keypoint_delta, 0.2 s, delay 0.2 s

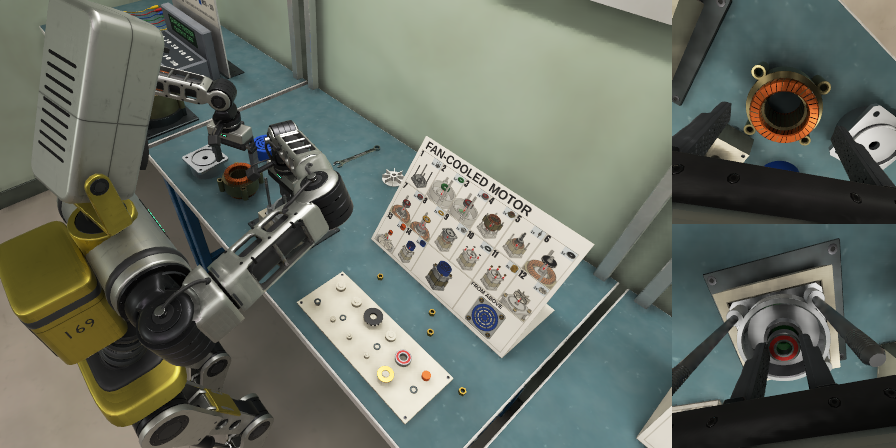R -116 773 793, 0 100 0, -64 0 77, 34. L -277 760 942, 0 100 0, -89 0 45, 110. Base. Camera 863, 0 73 68, 100 0 0

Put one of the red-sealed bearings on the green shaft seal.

R500512500496501505504501495 L500500500 B500500500
